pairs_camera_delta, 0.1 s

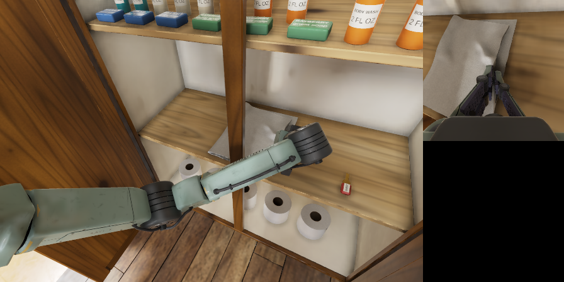R 223 9 699, 8 2 100, 97 24 -8, 3. Camera 563, -10 -70 -71

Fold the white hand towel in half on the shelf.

position x=+0 y=+0 z=+0 grip=+8
